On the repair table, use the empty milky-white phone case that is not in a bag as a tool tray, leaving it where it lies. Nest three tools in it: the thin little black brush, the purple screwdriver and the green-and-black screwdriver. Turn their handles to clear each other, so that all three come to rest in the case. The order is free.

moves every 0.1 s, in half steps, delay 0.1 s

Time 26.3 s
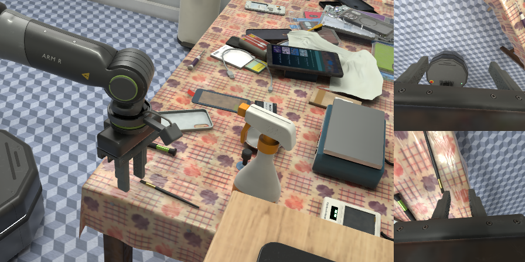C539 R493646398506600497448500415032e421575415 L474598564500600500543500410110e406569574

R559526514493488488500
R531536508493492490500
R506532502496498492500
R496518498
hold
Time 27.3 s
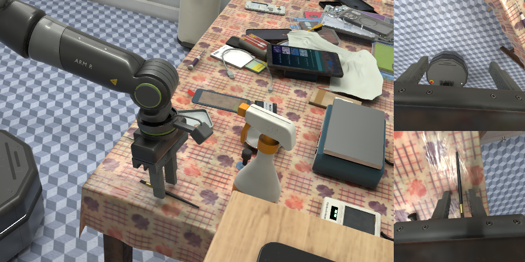C539 R504654400514599493454500411032e428580424 L475598564500600500543500410110e406569573

R496504502
hold
R496496500500500498488
hold
hold
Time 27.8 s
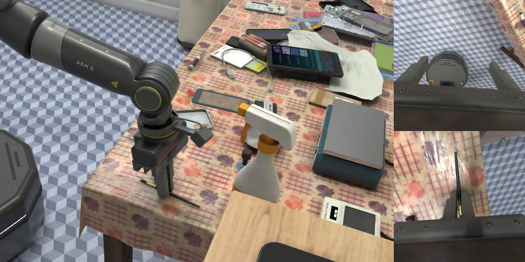C539 R504655400514599493454500411006e428580425 L475598564500600500543500410110e406569573

R496496502
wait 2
R496476502
R496456506500498500500
R496446528500490500500
R495450554500480502500
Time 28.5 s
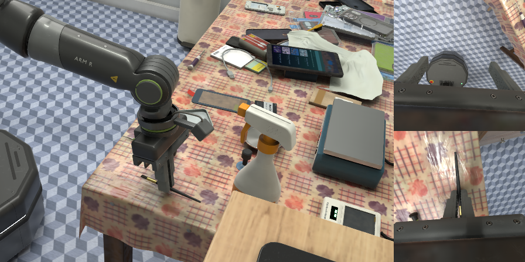C539 R504650401514599493455500411006e425578421 L475598564500600500543500410110e406569573

R497468576500470502500
R500488592502464500500
R500500598502462500500
R500500596500462500500
R498498596500464500500
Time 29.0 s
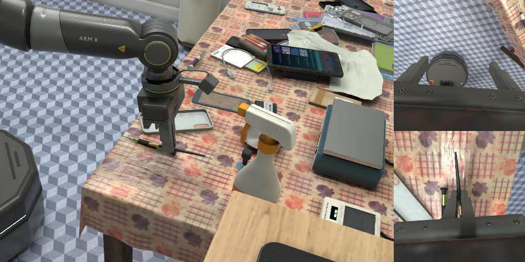C539 R504645424515599497485500401006e422583422 L475598565500600500543500410110e406569574

R498498596500464500500
R498500592500464500500
R499500586502466500500
R498498570502472500500
R497498550500480500500
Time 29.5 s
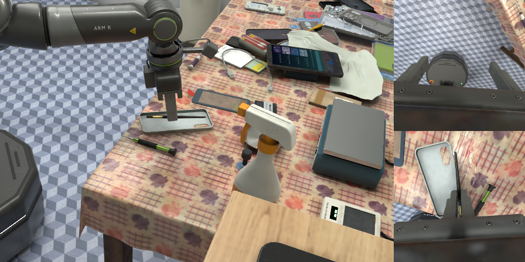C539 R505645448516599503518500402006e424591431 L475598565500600500543500410110e406569573

R498498526500490500500
hold
hold
hold
hold
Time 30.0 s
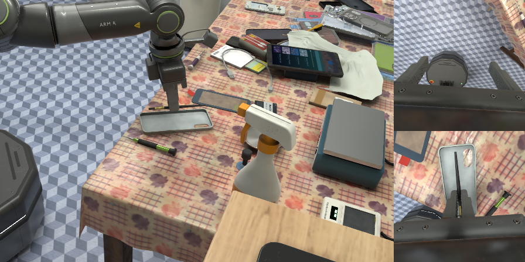C539 R505645453515599504524500403006e425592433 L474598564500600500543500410110e406569573

R498514502
R500532502
R502534502
R500528500
R498520500
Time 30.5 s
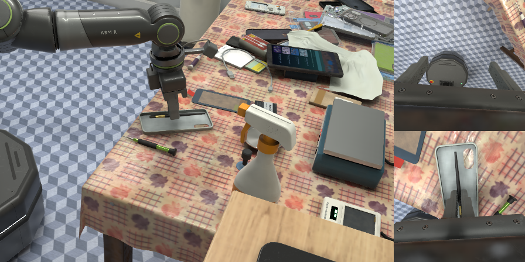C539 R506652453515599504524500403006e425594436 L475598564500600500543500410110e406569573

R496516500500500498514
R496508500500500498507
hold
R498496500
hold
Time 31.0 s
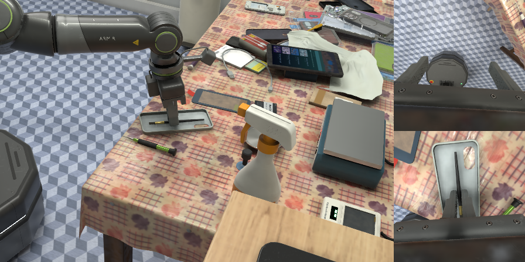C539 R505655453516599504524500403020e424595437 L474598564500600500543500410110e406569573

hold
hold
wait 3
R498472502498500502500
R499448510498496502504
R505448542500484500500
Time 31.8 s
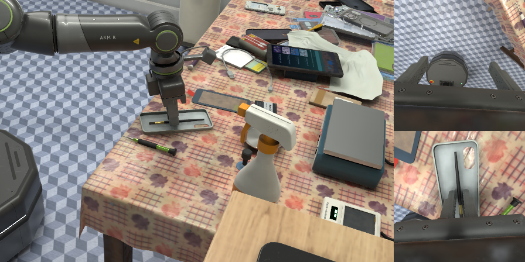C539 R506651453515599503525499403013e425594436 L475598564500600500543500410110e406569573

R511462575500470500508
R516478599500460500500
R519492607500456502504
R517500609500454502500
R515500607500454500504
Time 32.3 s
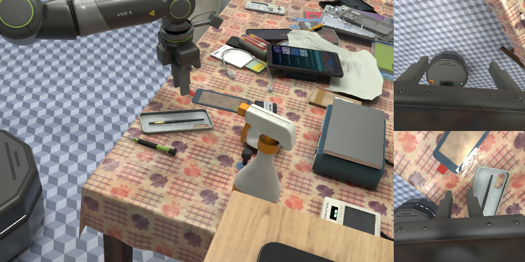C539 R510645476512599508555500416025e434596453 L475598565500600500543500410110e406569573

R515498607500456500500
R517498607498456500504
R517498607498456500500
R515502605500456500503
R514512595500460500500
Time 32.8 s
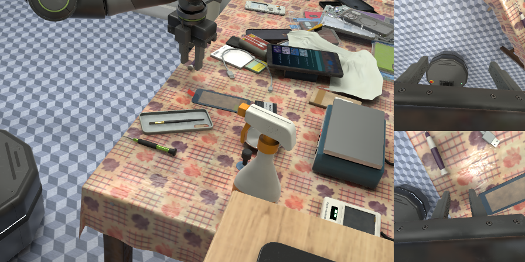C539 R515646506507599512585500447036e442593478 L475598564500600500543500410110e406569573

R511522577500468498500
R505530546500482498500
R499532516500494500500
R496520500
R496504498500500498500
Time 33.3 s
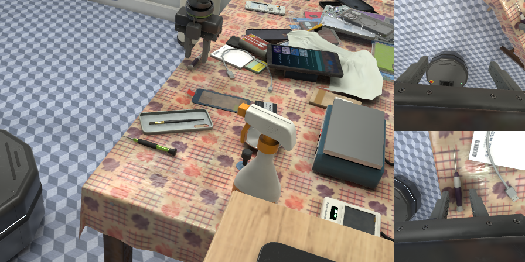C539 R518653520504599513594501465036e446588489 L475598564500600500543500410110e406569573

hold
hold
R492500504500500500482
R490504505502500500464
R492502502
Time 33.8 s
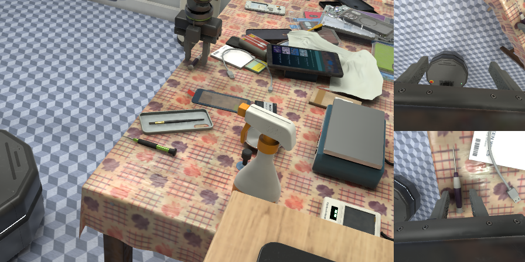C539 R517654520505599513594500465036e445589489 L475598564500600500543500410110e406569573

hold
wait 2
R496496500
hold
hold
R496472498498500498500
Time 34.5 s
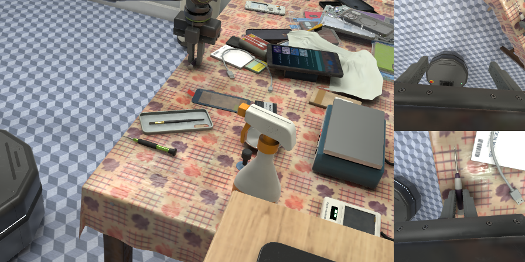C539 R517655520505599513594500465012e445589489 L475598564500600500543500410110e406569573

R493448490498504498500
R485448459500518500500
R479462427502534500500
R476482403500542500500
R475494395500546500500
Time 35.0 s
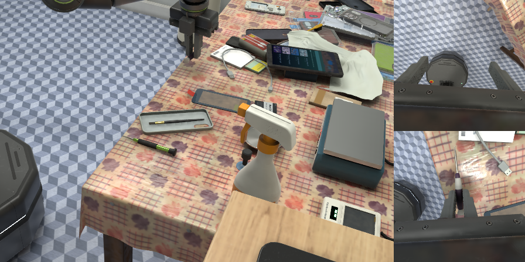C539 R514644506509599511584499446012e440596474 L474598564500600500543500410110e406569573

R473500393500548500500
R473500393500548500500
R474500395502546500500
R475498395502546500500
R475498395500546500500
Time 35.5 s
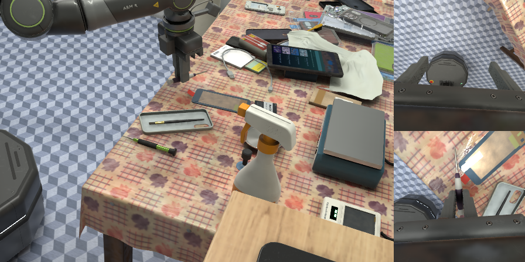C539 R507645477513599507552499414012e431597449 L474598564500600500543500410110e406569573

R476500401500544500500
R479500419500536500500
R484498443500526500500 L496498502
R490496471500514500500
hold
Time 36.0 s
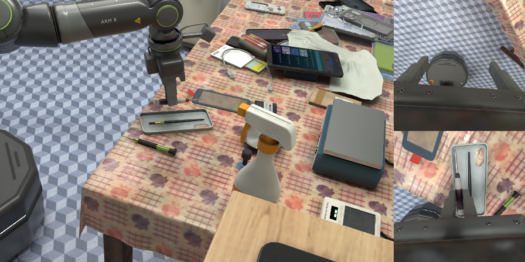C539 R503645458514599503524500403012e425594435 L474598564500600500543500410110e406569573

hold
hold
R498512500
R496526500500500502500
R496526502
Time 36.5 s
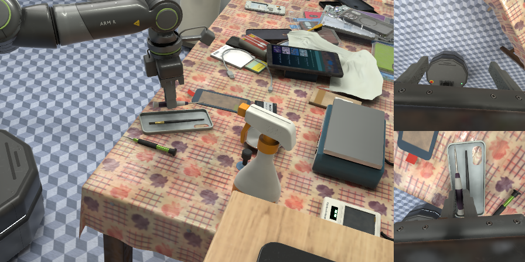C539 R503648457513599503524500403012e425595436 L474598564500600500543500410110e406569573

R498520502
R498516500
R498512502500500498514
R496506502500500500507
R496502500
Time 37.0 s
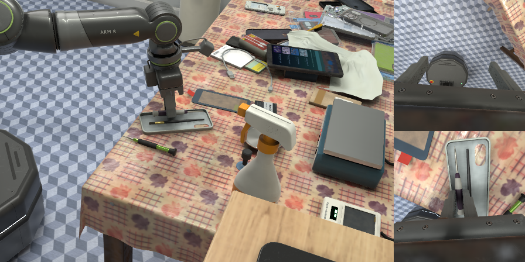C539 R503653458513599503524500403013e424596438 L475598564500600500543500410110e406569573

hold
hold
hold
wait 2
R496474500500496498500
R496454496500488498500
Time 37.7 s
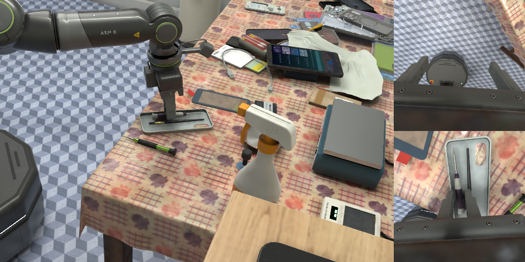C539 R503653458513599503525500403019e424596437 L475598564500600500543500410110e406569573

R493456486498462500500
R489470479498436502503
R488484475498424502500
R488494473498422502504
R486498475496420502500
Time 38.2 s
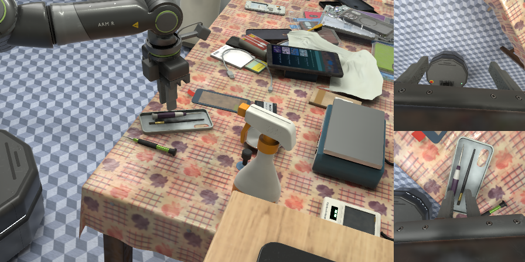C539 R501645453510599508568499427023e424590431 L474598564500600500543500410110e406569573

R486498475496420502500
R486498473494420502500
R486498473494420502500
R488498473494420500500
R488498471494420498504
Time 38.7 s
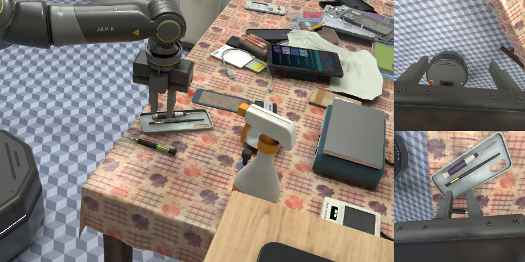C539 R498645445501600508600500494023e425587429 L475598564500600500543500410110e406569573

R486500471494420498500
R486500473494420498505
R488500473496420498500
R488500473496422498506
R490504475496428496500
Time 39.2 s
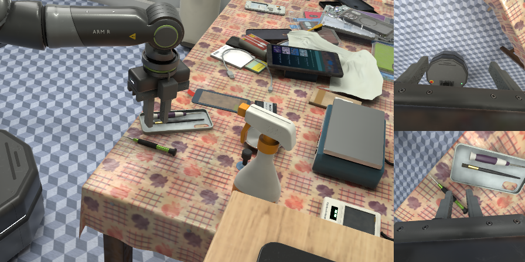C539 R496646437498600502576500565029e423586426 L474598564500600500543500410110e406569573

R491508479498436496500
R491518483498450498500
R493526488498466498500
R496528496500482498500
R498522498500494498500
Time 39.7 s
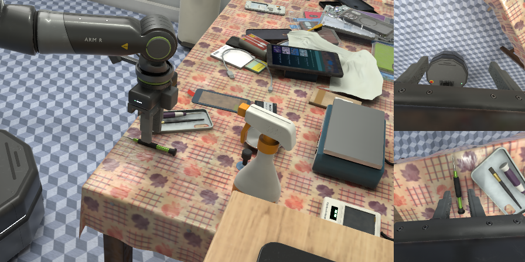C539 R494651432500600500538500592029e421588425 L474598564500600500543500410110e406569573

R498512500
hold
hold
hold
R496502498500502500488
R496506498500502500471
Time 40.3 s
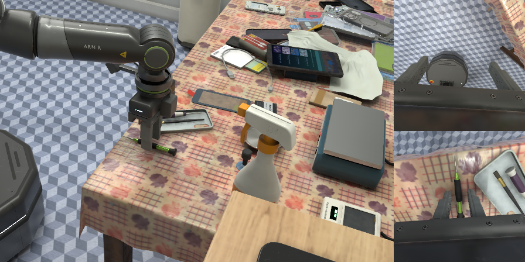C539 R494654432500600500537500593029e421588426 L475598565500600500543500410110e406569573

R498504500
hold
hold
hold
hold
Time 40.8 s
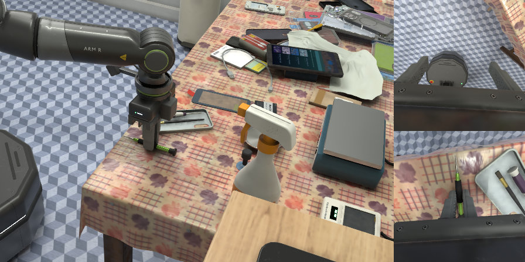C539 R494655432500600500538500593011e421589426 L475598564500600500543500410110e406569573

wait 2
R496476500500504500500
R498456502500512500500
R502454508500534498500
R507464516500560500500
R509478519500574500500
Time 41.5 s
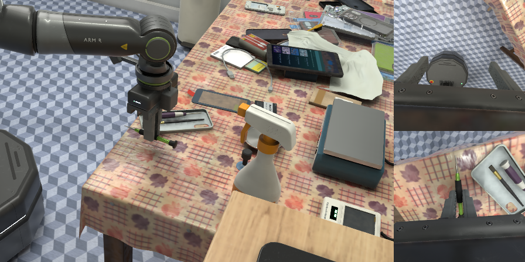C539 R495647433501600500555500584011e422586424 L474598564500600500543500410110e406569573

R509488519500578500500
R509494517502578500500
R509496517500578500500
R509498517500576500500
R509498519500576498500
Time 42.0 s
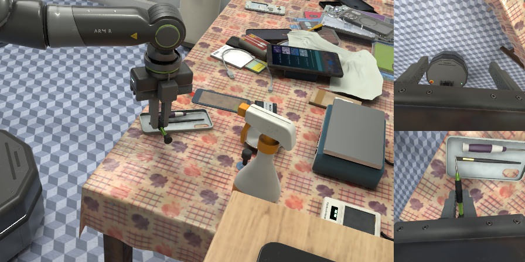C539 R498645438500600500597500525011e426587428 L475598564500600500543500410110e406569573

R509498519500578498500
R509498517500578500500
R509498517500578500500
R509498519500578500500
R507498520502578500500
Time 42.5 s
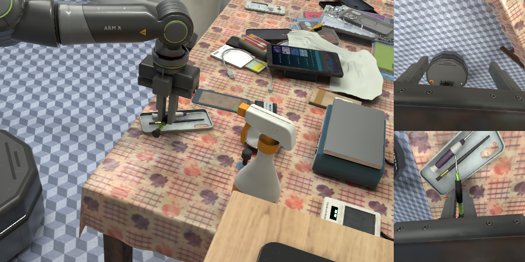C539 R502646443500600500588500453011e429588433 L475598564500600500543500410110e406569573

R509496517500576500500
R507498518500574500500
R507498518500572498500
R507498514500558498500
R505496510500542500500
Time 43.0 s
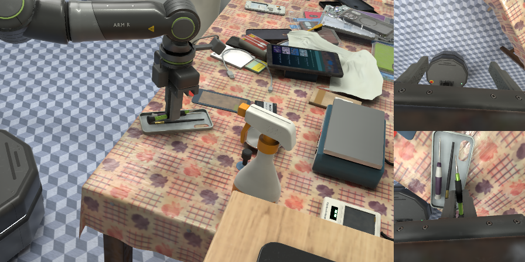C539 R505646447501600500538499407011e432589438 L475598565500600500543500410110e406569573

R500496506500522500500
hold
R496498500
hold
R496500500
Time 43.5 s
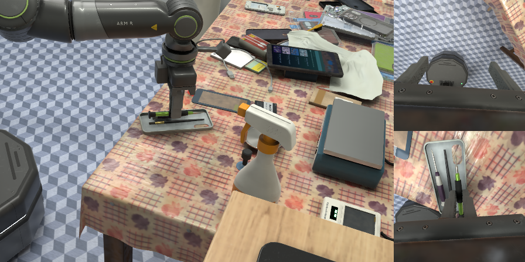C539 R506646448500600500525499403011e432589438 L474598564500600500543500410110e406569573

R496510500502502500500
R496522502
R498524502500500500500
R498520500
R496514500
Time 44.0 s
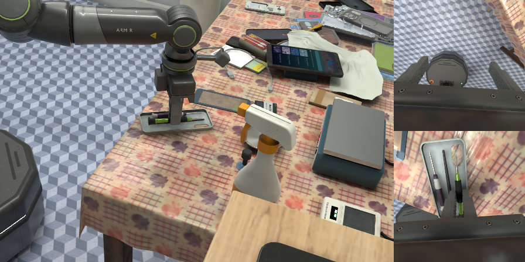C539 R506651448500600500524500403011e432590440 L475598564500600500543500410110e406569573

R496512500500500500514
R496506500500500500507
hold
hold
hold
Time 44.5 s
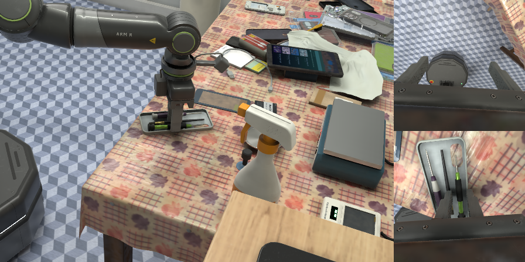C539 R505653448500600500524500403025e432591441 L475598564500600500543500410110e406569573

hold
hold
hold
R498480500500500500503
R498460500500500500535
R496440500
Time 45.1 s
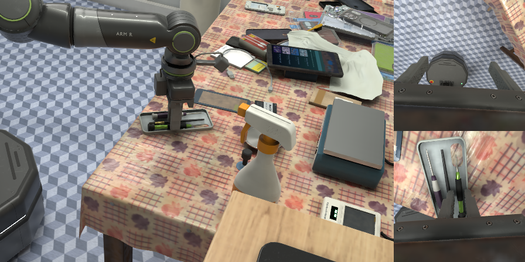C539 R506651448500600500524500403018e432590440 L475598564500600500543500410110e406569573

R496428500500500500540
R496422502500500500540
R498426502500500500540
R498440500500500500540
R498456500500500500534
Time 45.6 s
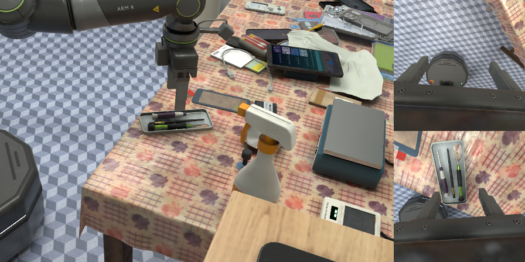C539 R506632448500600500524500403083e433583434 L474598564500600500543500410110e406569573

R496476500
hold
hold
hold
hold
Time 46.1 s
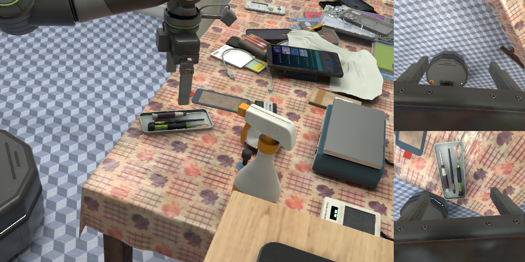C539 R505628448500600500524500403110e434582433 L475598564500600500543500410110e406569573

hold
hold
hold
hold
hold
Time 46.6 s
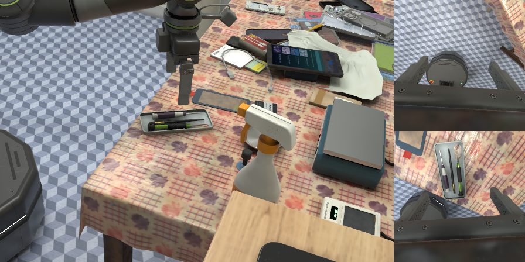C539 R505628448500600500524500403110e434582433 L475598564500600500543500410110e406569573

done
